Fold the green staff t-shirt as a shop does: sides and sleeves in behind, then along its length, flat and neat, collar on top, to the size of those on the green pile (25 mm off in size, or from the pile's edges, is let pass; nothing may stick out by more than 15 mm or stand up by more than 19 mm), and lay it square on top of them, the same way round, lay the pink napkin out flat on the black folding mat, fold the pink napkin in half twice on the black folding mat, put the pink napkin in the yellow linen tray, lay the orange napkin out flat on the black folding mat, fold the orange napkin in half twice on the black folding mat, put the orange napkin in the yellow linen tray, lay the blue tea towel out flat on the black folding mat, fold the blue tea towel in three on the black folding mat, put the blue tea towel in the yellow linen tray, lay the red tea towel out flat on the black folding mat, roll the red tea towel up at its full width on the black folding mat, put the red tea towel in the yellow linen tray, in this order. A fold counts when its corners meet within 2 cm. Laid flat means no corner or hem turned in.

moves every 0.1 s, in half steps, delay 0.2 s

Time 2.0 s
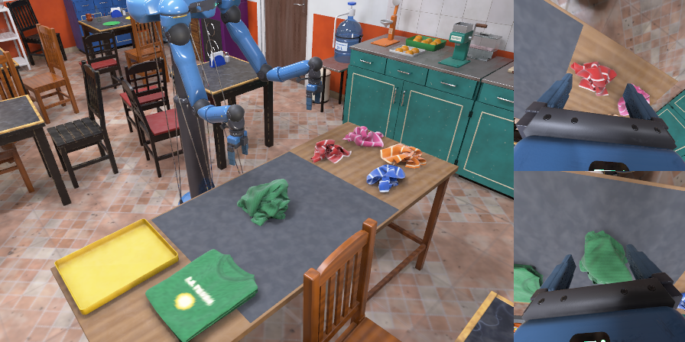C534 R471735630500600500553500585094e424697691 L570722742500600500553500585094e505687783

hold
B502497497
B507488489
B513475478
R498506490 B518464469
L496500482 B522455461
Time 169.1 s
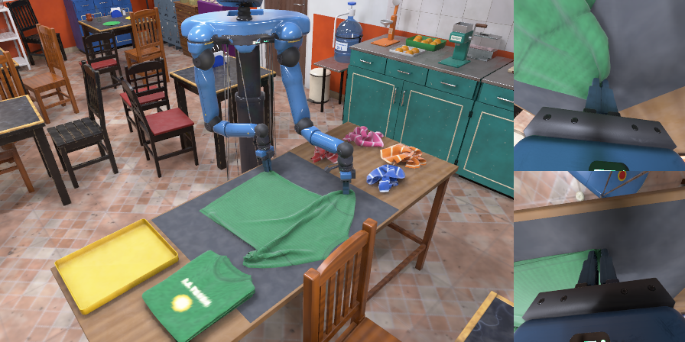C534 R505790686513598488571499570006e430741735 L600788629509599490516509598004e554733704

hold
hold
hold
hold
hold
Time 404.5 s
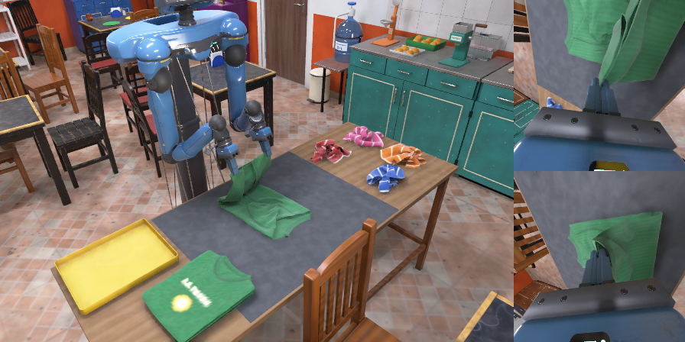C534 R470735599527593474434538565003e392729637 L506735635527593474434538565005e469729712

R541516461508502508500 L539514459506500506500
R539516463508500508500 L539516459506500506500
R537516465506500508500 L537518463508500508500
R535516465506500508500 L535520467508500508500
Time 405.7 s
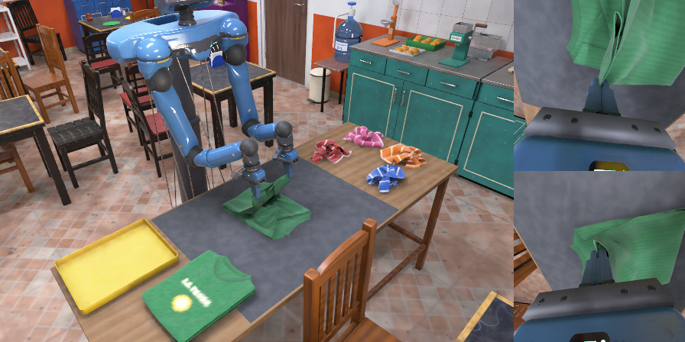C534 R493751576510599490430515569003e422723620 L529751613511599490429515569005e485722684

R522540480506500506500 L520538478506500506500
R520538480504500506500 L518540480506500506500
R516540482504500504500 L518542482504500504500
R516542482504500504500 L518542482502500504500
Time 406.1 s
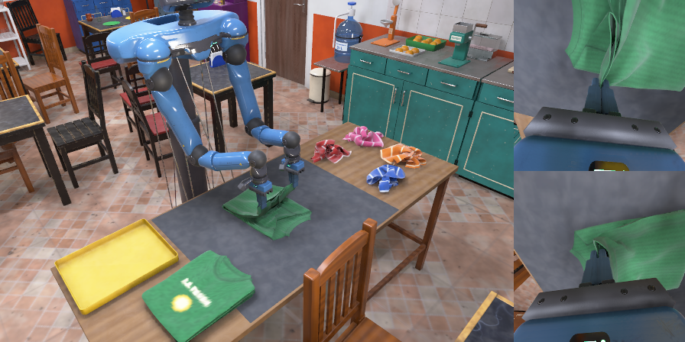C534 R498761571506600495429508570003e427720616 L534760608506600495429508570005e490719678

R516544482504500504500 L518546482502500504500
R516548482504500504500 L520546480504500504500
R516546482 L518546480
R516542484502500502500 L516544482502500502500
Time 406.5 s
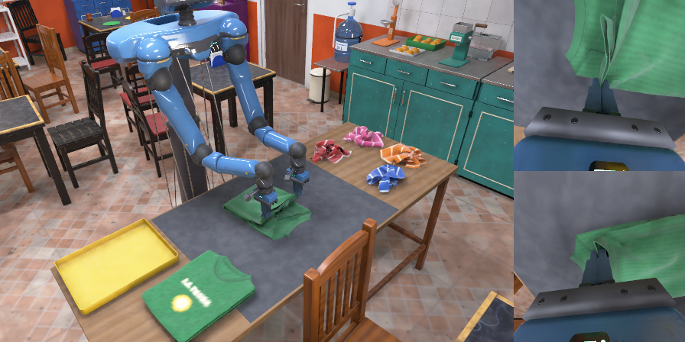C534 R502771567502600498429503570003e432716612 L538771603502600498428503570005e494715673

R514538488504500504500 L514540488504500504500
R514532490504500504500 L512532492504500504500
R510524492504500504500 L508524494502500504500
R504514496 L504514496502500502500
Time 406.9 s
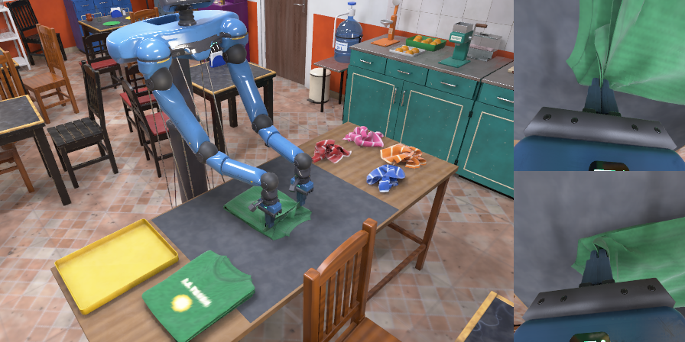C534 R505781564499600501429499570003e438711608 L542780600499600501428499570006e499709666

R502506498 L502504498
R500500500500500500500 L498500500500500500500
hold
hold
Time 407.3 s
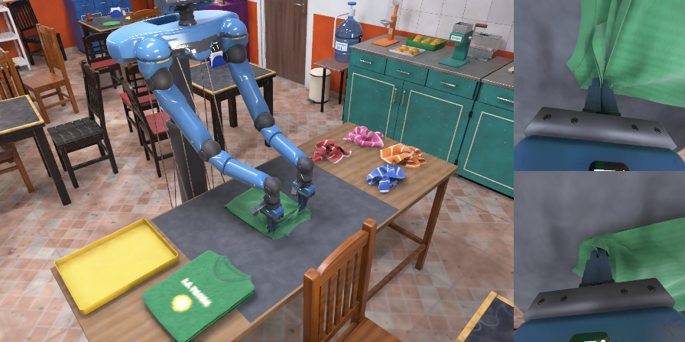C534 R506784563498600502429497570003e442707605 L543783599498600503429497570006e502705663

hold
hold
R500502500502500502500 L500502500500500502500
R500502498 L502506500502500502500
R500502494502500502500 L504506498
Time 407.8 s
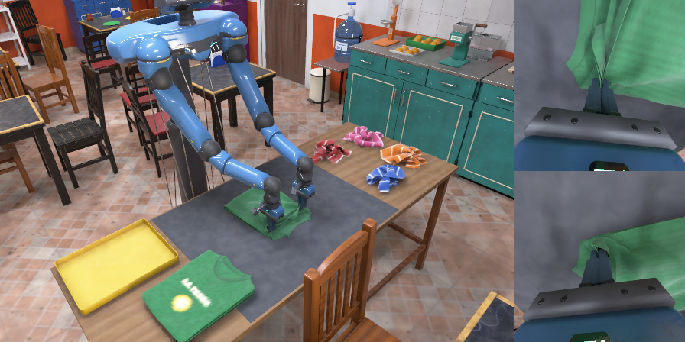C534 R506783563498600502429497570003e442707605 L543783599498600502429497570006e502705663

R502504494502500502515 L502504498502500502500
R504502496502500500505 L504502498
R504500498500500500508 L506500496500500500505
R502500498 L504500496
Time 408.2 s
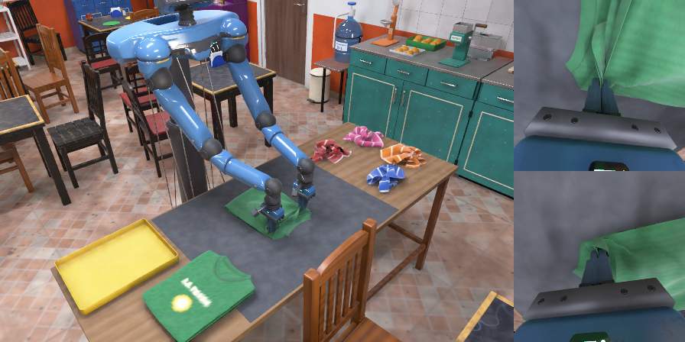C534 R507784562496600504429495570003e445705603 L543785599496600504429494570006e503703661

R504500496 L502500496500500500511
R504500496500500500497 L504498496
R506498494500500500505 L504500496
R506500494498500498500 L508500494498500498500
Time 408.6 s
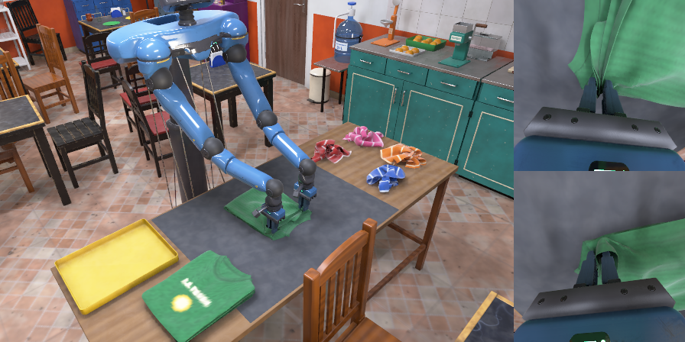C534 R507784561496600504429494570011e446703602 L544785598496600504429494570017e505700659

R508498492 L510500490
R508498492498500496500 L510500488496500496500
R510496490496500496500 L510500488496500496500
R508498492496500496500 L508502490496500496500
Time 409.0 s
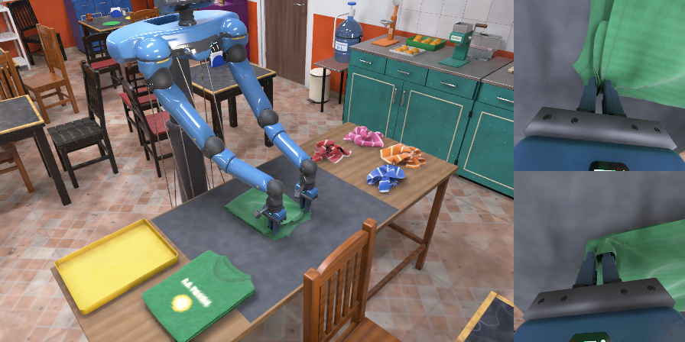C534 R509784560497600503429496570016e447701601 L546785597497600503429495570017e506697657

R508494494496500496504 L508498492496500496504
R504486496 L506490496
R504474498500500500508 L504478496500500500508
R502470500 L502470498
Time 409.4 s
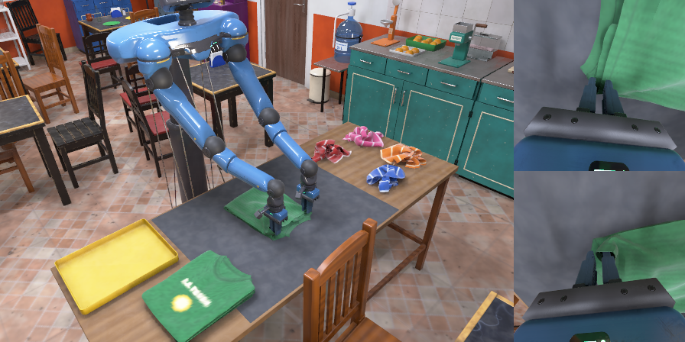C534 R511784558500600500429500570016e447701601 L548785594500600500428500570017e507696656

R500468500500500500511 L502466498500500500510
R496474502 L500472502
R492480502500500500511 L496480506500500500511
R490484504 L494484508
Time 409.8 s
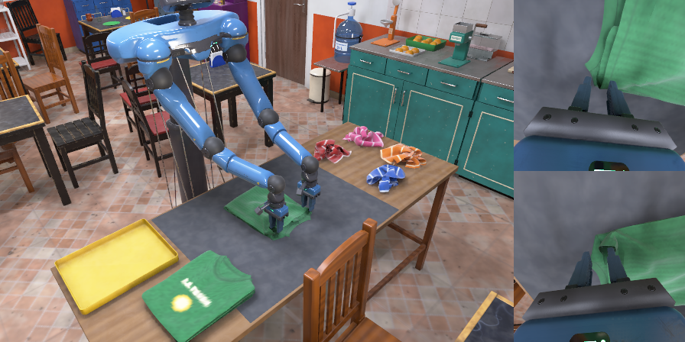C534 R512777558500600500429500570035e446702601 L549779593500600500428500570035e506698657

R490486504500500500510 L494486510500500500510
R490492504 L496488508
R494494502 L496490506
R496496502
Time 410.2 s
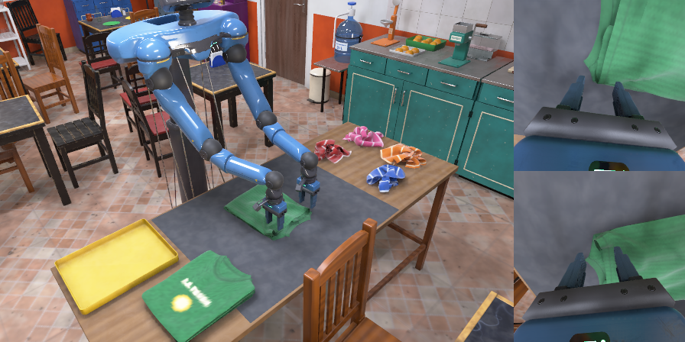C534 R510774558500600500429500570056e444705603 L548775595500600500429500570056e504702661

hold
hold
R500500500
hold
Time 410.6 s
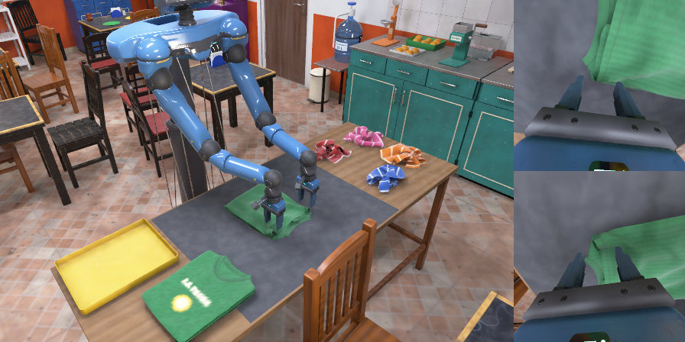C534 R509773559500600500429500570056e443707603 L547774596500600500428500570056e503703662

L500498502
R500498500e500510500 Le498512502
Re500518500 Le500520502
Re498526500 Le498526500
R500498500e500528500 L500498500e500528500
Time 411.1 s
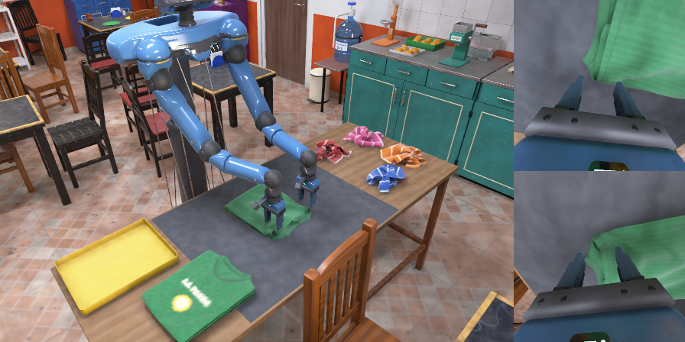C534 R509773559500600500429500570056e443707603 L547774596500600500428500570056e503704662

Re500534500 Le500534500
Re500536500 Le500538500
Re502538498 L498498500e500538500
Re502536498 Le502538498
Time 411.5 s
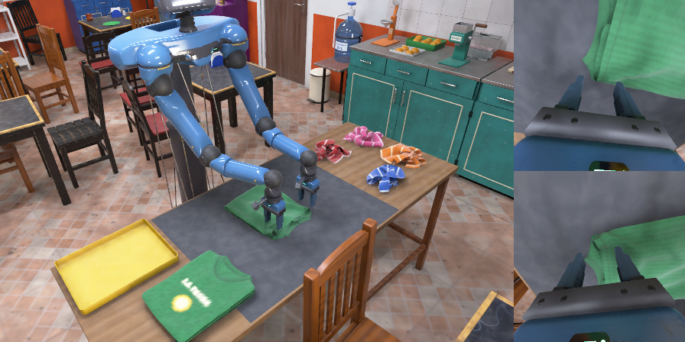C534 R509773559500600500429500570056e442713604 L547774596500600500428500570056e503711662

Re504536498 Le502536496
Re504536496 Le502536496
Re504534496 Le504536496
Re506534496 L500500500e504534496
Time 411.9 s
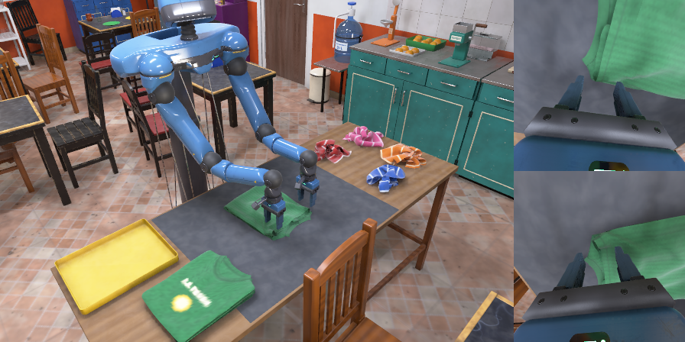C534 R509773559500600500429500570056e443722603 L547774596500600500428500570056e503720662

Re506530496 Le504530496
R500500500e504524496 Le504524496
R500500500e504518496 L500500500e502518496
Re504514498 Le502514496
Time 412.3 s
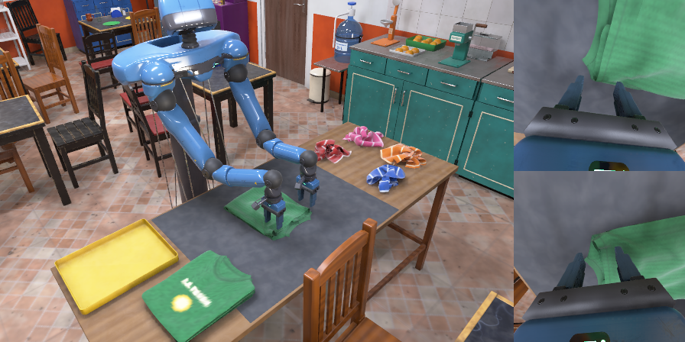C534 R509773559500600500429500570056e443729603 L547774596500600500428500570056e503727662

hold
hold
hold
hold
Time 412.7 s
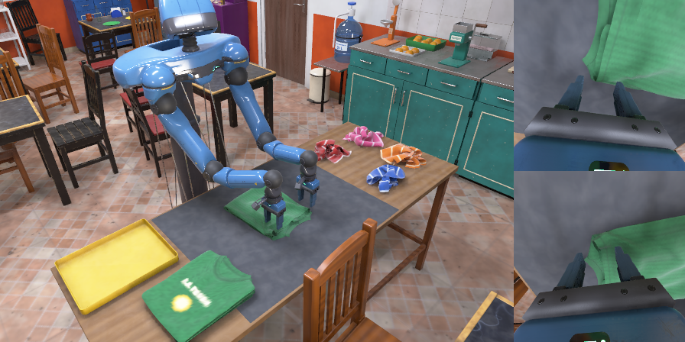C534 R509773558500600500429500570056e444732602 L547774596500600500428500570056e504731661

R500508500504504502504 L500506502508494500500
R500518500506510506500 L502514502516486498506
R502526498506512508500 L504520498520484496500
R502532496508512506500 L506524496520484496500
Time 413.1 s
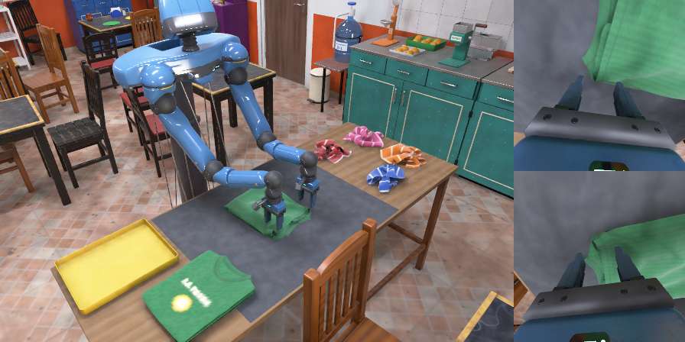C534 R509774559499600502431498572056e444732602 L547775596500600504426497567056e504730660

R502532496508512506500 L504526498520482498500
R500530498506512506500 L502524500518484498500
R500526500 L500522502510490498500
R500524500 L500522502
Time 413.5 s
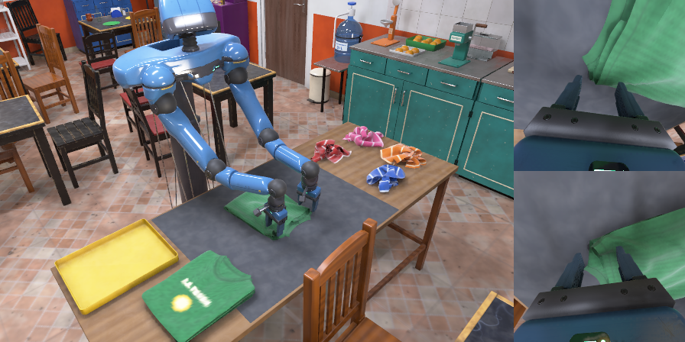C534 R509781558494599508438490578060e447728599 L548781595500598520418489556062e506721653

R500522500500500500500 L500522502
R500522500 L500520502
R500522500 L500520500
R500518502 L500518498
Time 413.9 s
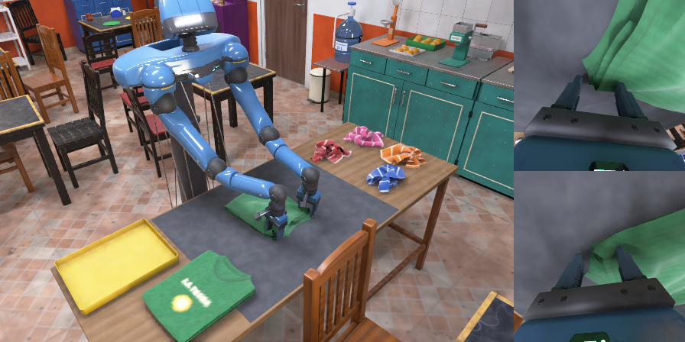C534 R509787558493599509439489579060e448727599 L549786596500597522416488553062e507717650

R500514502 L500512500
R500510502 L500508500
hold
hold
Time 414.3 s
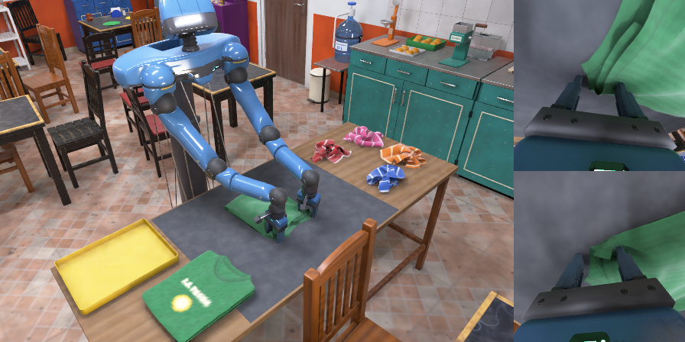C534 R509790558493599509439489579060e448727599 L549789596500597522416488553062e508716650

hold
R500506502500500500494 L500502500500500500494
L500502500
hold
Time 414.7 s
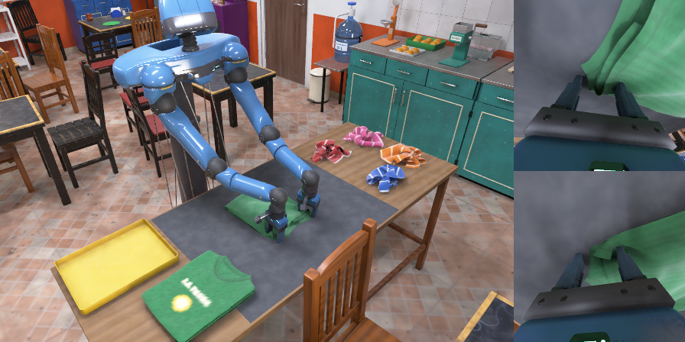C534 R509790558493599509439488579060e448726598 L549789596500598522416488553062e508716649

R500506500 L500502500500500500504
hold
L502502498
R500506500500500500494 L500502500500500500493
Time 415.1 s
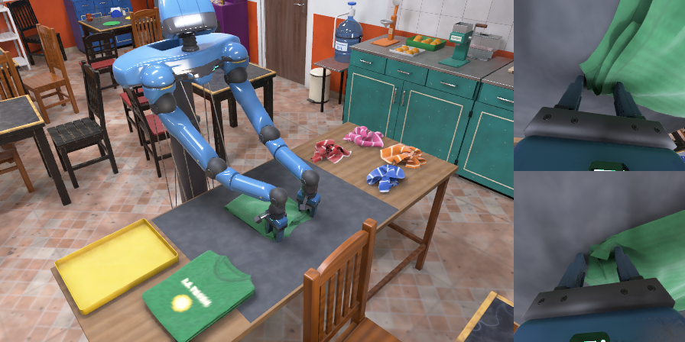C534 R509790558493599509439488579054e448726598 L548789596500597522416488553056e508716650

R498506502502500500500 L498502502
R496506504502500500490 L496502502502500502490
R496506504502500502490 L494502504
R496506504502500502494 L496502504502500502495
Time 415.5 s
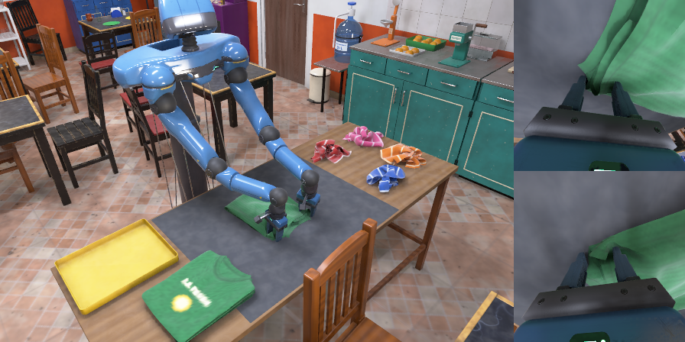C534 R509790559492599511439487578042e448726598 L548789596500597522416487553042e507717650

R494506506502500502500 L496504504502500504500
R494506506502500502493 L496504504502500504493
R494506506502500502500 L494504504
R494508506502500502493 L492504504502500502493
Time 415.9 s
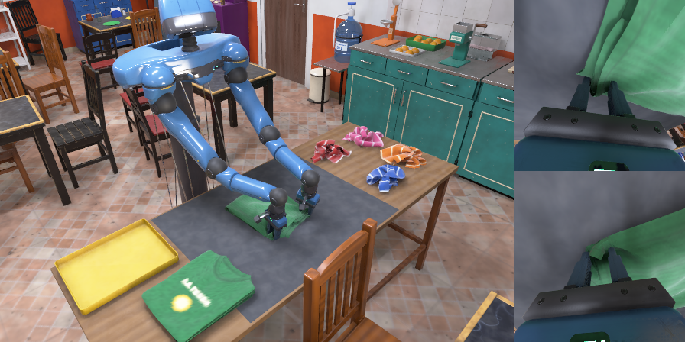C534 R508790560491599512440484578028e448726598 L547789597497597524417484553029e508716650

R492508508504500502500 L492504504504500504500
R492510508504500504492 L494506504504500504492
R494510506 L494506504
R494510506504500502492 L492506506502500502492
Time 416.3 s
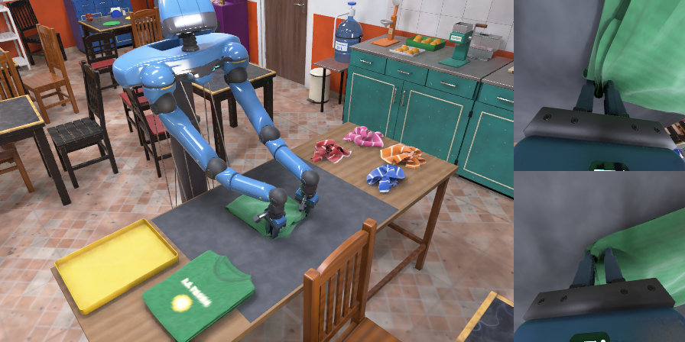C534 R507790561489598514440482578017e448727598 L545789598495597526417482553017e508716649

R492510508504500504500 L492506506502500504500
R492512506504500504495 L494508506504500504495
R494512508504500504495 L494508506504500504495
hold
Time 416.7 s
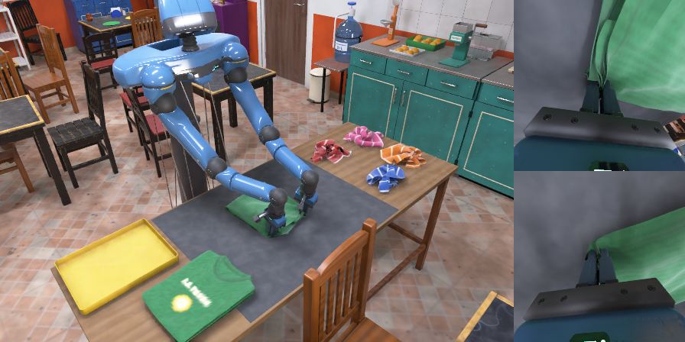C534 R506789562488598516440480577006e448726598 L544789598493596526418479553008e507716650

R494512506 L498508506
hold
hold
hold
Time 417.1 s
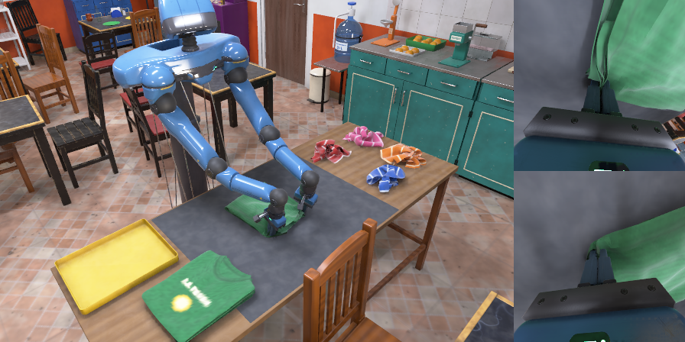C534 R506790562487598517440478577005e449726598 L543789599492596527418478553008e508716649

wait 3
R498508502502500502515
R498506502502500502509
R498502500
R502492494500502500540
R510476480498506498540
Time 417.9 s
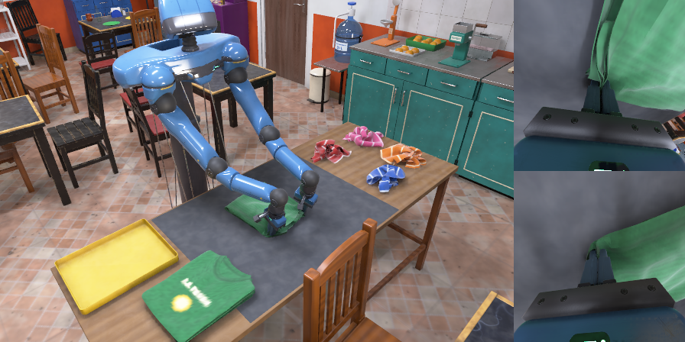C534 R506789562486597518440477577005e449725598 L543789599492596527418478553008e508716650

R519462468496510498540
R514470476498508500540
R504490492500502500540
R500500498500500500531
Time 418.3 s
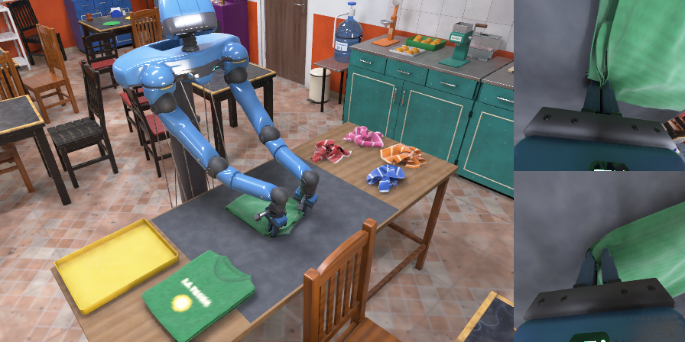C534 R508784559488598517443479580014e450722595 L543789599491596527418478553008e508716650

hold
hold
hold
hold
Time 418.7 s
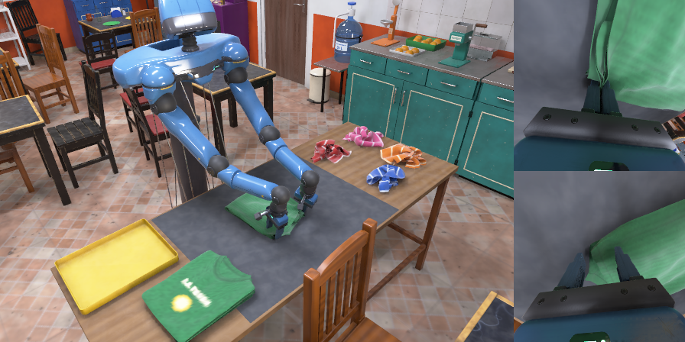C534 R508783557488598517445479581054e451721594 L543789599491596527418478553008e508716650

hold
hold
R502504502
R502510502
R502514502
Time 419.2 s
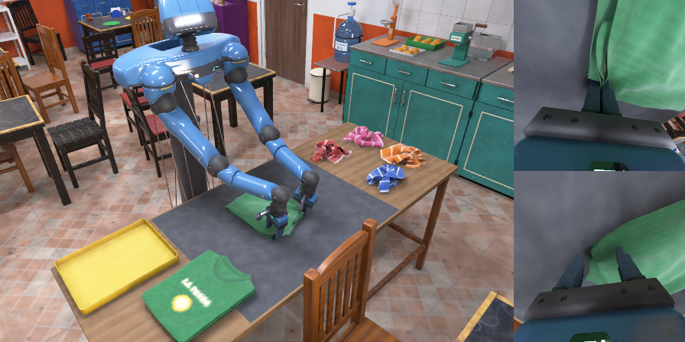C534 R509783557488598517445479581058e451721594 L543789599491596527418478553008e508716650

R502518502
R500520502
R500520502
R500516502
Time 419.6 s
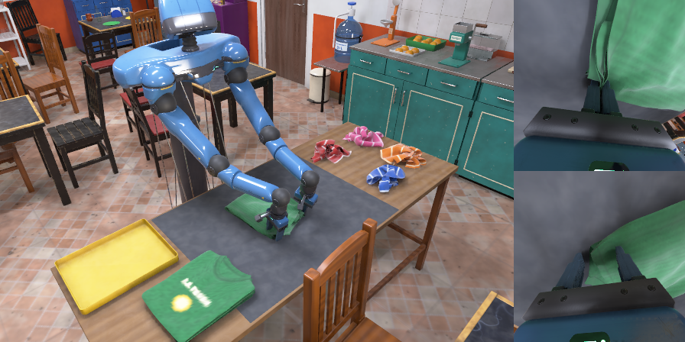C534 R509787558488598517445479581058e452721594 L543789599491596527418478553008e508716650

R502510500
R502506500
hold
hold
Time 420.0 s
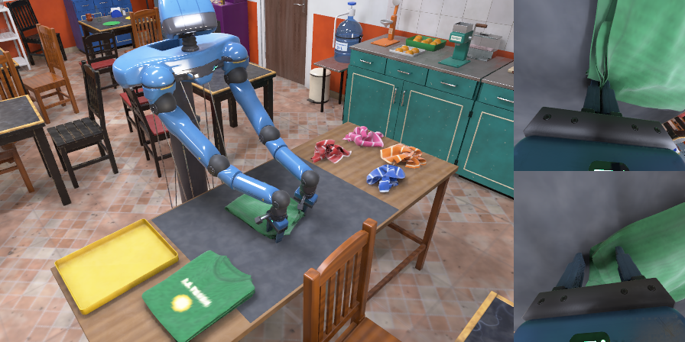C534 R509789558488598517445479581057e452720594 L543789599492596527418478553008e508716650

R500506500500500500493
hold
hold
hold
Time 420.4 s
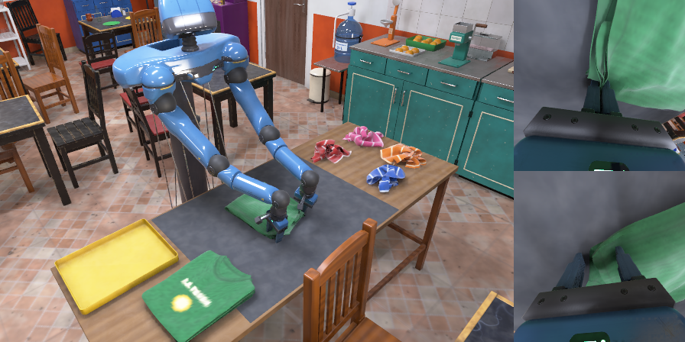C534 R509789558489598517444480581057e452721595 L543789599492596527418478553008e508716650

R500504502502500500494
R498504504504500502500
R498502504504500502492
R496502506504500504500
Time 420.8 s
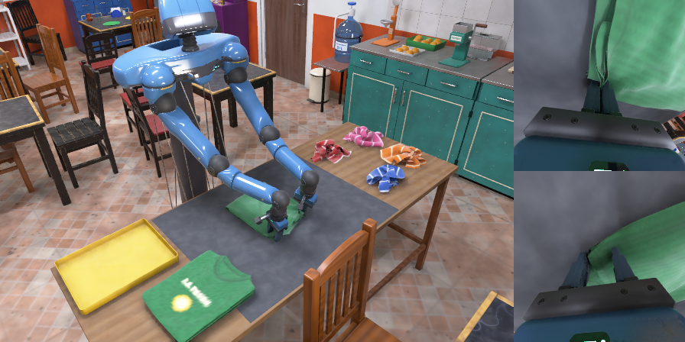C534 R509789558489598517445479581045e451721595 L543789599491596527418478553008e508716650

R496502506504500504495
R498502508504500502500
R498502506504500502493
R496504506504500502500
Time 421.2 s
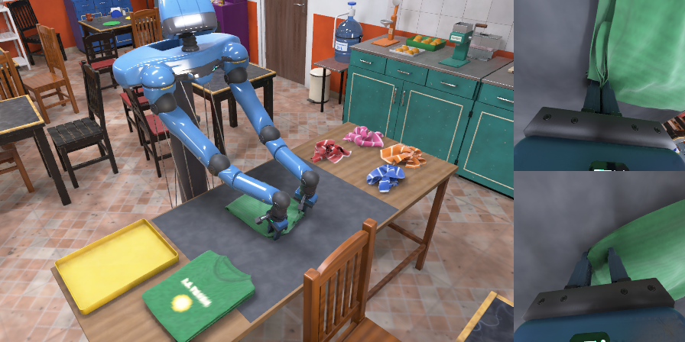C534 R508789559486597520445476580032e452719594 L543789599491596527418478553008e508716650

R498504504504500502494
R498504504504500504500
R498504504504500504493
R496506506504500502500
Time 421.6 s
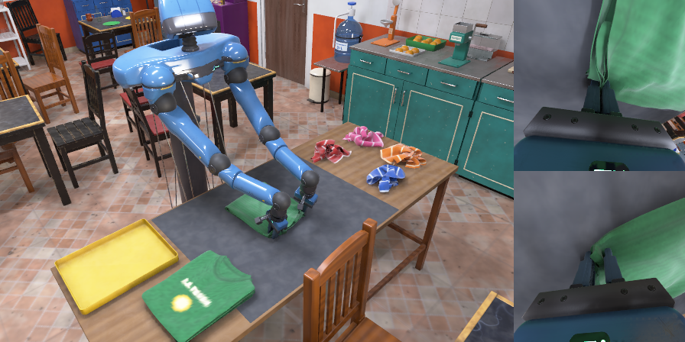C534 R507790561485596523445472579021e453718594 L543789599491596527418478553008e508716650

R496508506504500502493
R494506506504500504500
R494508506504500504495
R494508506504500502495
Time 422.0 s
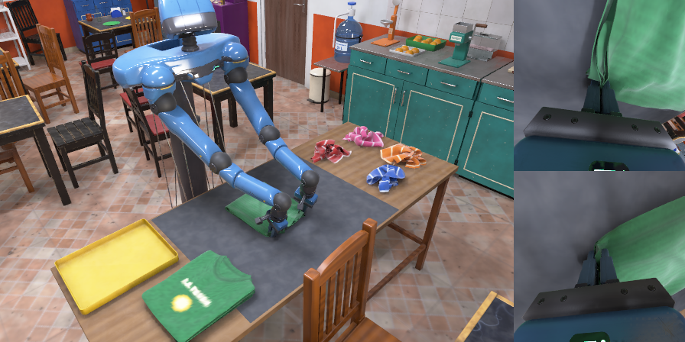C534 R507789562483595526446469578011e454716593 L543789599491596527418478553008e508716650

R494510504502500502500
R494510502502500502500
hold
hold
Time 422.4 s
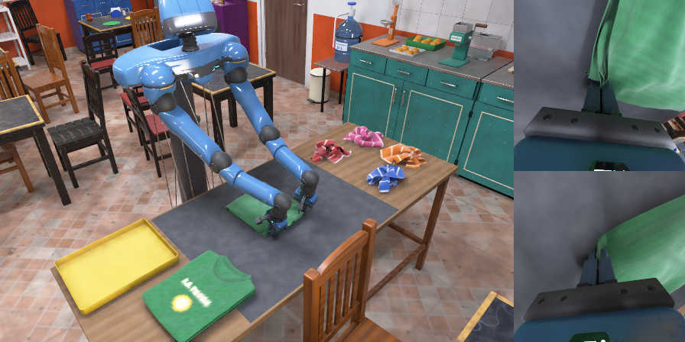C534 R506789563481594528446466577007e455715592 L543789599491596527418478553008e508716650

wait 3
R498506500494498498500 L500504502500502498500
R496500500490496496500 L498498502496504496500
R496490502488494494500 L496490504496506494500
R494482506486494494500 L494482504496506494500
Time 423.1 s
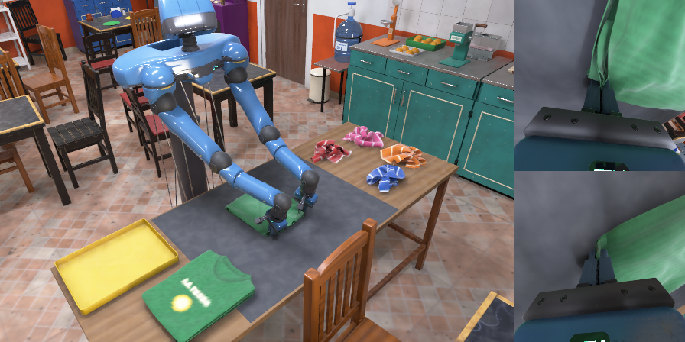C534 R506789563482595527445467577007e454717593 L543789599492596527418478553008e507717650

R494478506486494494500 L494476506496506494500
R494474506488494494500 L494472508494506494500
R496472506490492490500 L494472506492506494500
R496474506490492486500 L496474506490506494500
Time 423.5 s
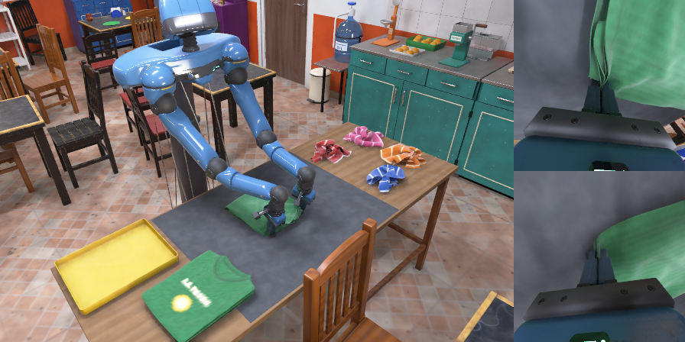C534 R505786563485597517441478577007e448727599 L542785600497597524420484558007e503725655

R496472506492492484500 L496476506488508494500
R494472506492492484500 L494476506488508494500
R496478504492494486500 L494480504488506496500
R498486502492494486500 L498486502490506496500
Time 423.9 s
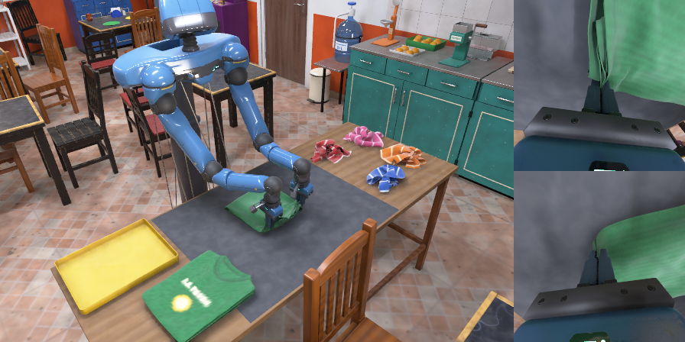C534 R504780565494599509435490575007e442735604 L541779601503599516423492563007e500732660

R500492500 L500494500494504496500
R500498500
L500500500
hold
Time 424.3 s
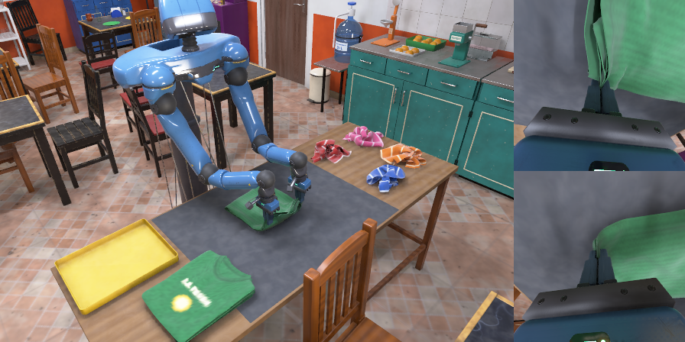C534 R504776565504600504431500573007e438739607 L540776601507599508425500566007e497736664

hold
hold
hold
R500500502 L500498502
